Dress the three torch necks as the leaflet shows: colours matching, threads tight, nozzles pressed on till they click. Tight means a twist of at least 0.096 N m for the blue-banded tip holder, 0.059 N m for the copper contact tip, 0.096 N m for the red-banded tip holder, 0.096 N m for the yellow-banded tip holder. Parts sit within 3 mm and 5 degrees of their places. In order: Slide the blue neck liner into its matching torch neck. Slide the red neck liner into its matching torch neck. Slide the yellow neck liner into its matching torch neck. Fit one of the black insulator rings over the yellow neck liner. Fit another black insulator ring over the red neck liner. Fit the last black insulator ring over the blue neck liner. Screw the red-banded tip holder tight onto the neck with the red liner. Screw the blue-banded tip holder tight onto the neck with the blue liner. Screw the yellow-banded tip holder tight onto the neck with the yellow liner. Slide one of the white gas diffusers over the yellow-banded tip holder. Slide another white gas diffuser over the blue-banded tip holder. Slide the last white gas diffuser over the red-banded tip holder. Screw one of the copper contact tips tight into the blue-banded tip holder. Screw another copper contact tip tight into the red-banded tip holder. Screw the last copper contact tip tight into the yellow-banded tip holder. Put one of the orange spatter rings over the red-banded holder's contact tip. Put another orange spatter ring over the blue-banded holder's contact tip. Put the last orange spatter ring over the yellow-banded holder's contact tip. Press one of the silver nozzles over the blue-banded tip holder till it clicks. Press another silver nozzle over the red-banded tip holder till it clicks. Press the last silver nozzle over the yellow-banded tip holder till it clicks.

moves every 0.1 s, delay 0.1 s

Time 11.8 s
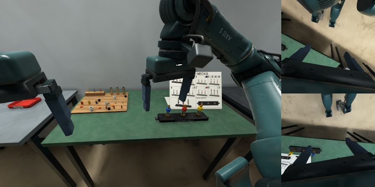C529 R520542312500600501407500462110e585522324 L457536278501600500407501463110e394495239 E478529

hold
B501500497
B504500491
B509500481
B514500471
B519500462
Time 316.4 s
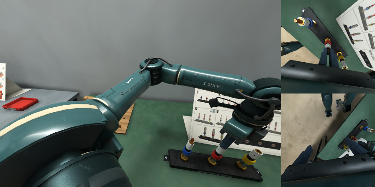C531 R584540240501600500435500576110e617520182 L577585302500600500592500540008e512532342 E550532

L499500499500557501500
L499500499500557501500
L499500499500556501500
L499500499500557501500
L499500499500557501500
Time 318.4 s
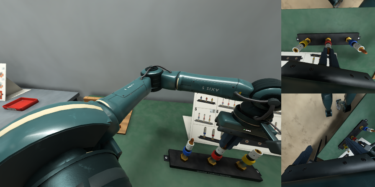C531 R584541240501600500435500576110e617521182 L577585302500600500417500555009e513540342 E550532

L500499500500557500500
L500499500501556501500
L500499500501556501500
L500499500500557501500
L500499500500553500500
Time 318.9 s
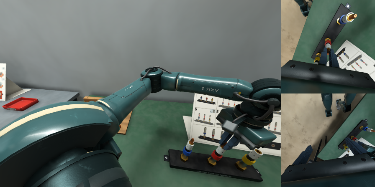C531 R584541240501600500435500576110e617521182 L577585302500600500492500600009e513541342 E550532

L500499500500534500500
L500500499501514500500
hold
hold
L500500499500500500515
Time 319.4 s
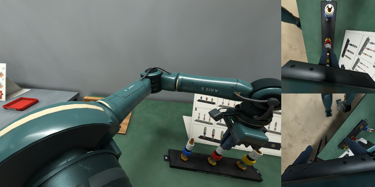C531 R584541240501600500435500576110e617521182 L577585303500600500533500595008e513541342 E550532

hold
hold
hold
hold
hold
L500500500500477500500
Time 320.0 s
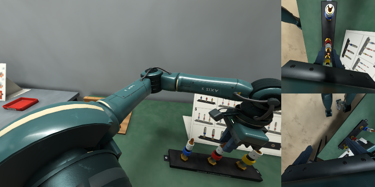C531 R584541240501600500435500576110e617521182 L577585302500600500533500595023e514541342 E550532

L500498500500456500500
L500488500500458500500
L498477501500472499500
L488470506500481499500
L475471512500482500500e476477512
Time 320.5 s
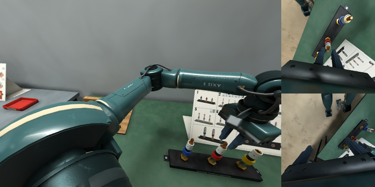C531 R584541240501600500435500576110e617521182 L576579303500600500478500598023e513538342 E550532

L462486518500482500500e461479519
L453503521499482500500e453493522
L450513522499483501500e451505521
L450515522499482501500
L451515521500482500500
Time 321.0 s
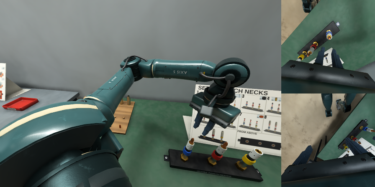C531 R584540240501600500435500576110e617520182 L552577314501600500445500583023e488533353 E550532

L451515522500482500500
L451515522499483501500
L451515522499483501500
L451515522500482501500
L451515522500482501500
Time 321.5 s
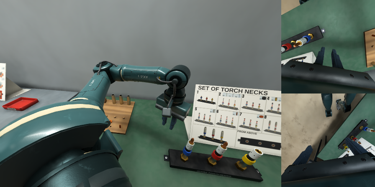C531 R584540240501600500435500576110e617520182 L528584324501600500423501564023e464539356 E550532

L451515522500482500500
L452514521500483500500
L452514521500483501500
L452514522500482501500
L452515523500482500500
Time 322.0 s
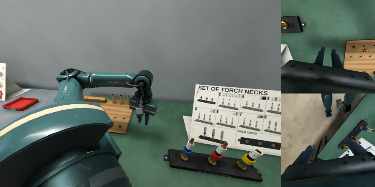C531 R584540240501600500435500576110e617520182 L500593337500600500405500533023e425544342 E550532

L452515522500482500500
L452515522500482500500
Re500500501 L454516521500482501500e466501461
L460519519500482501500
L470521514500484500500
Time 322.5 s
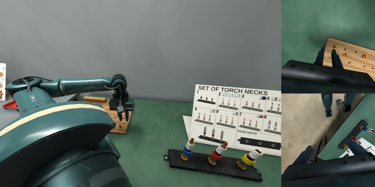C531 R584540240501600500435500576110e617521182 L477600347500600500400500504023e407544325 E550532

L483519508500490500500
L494515502
L500508500
L501503500
hold
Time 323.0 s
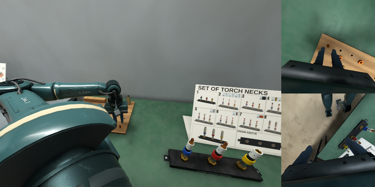C531 R584540240501600500435500576110e617521182 L471608350500600500400500492023e403543319 E550532

hold
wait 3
L500506500
L500513500
L500516500500499500500
L500516499
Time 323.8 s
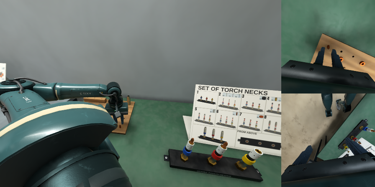C531 R584540240501600500435500576110e617521182 L471611350500600500400500492023e403543320 E550532

L500513499
L500510500
L500507500
L500505500
hold
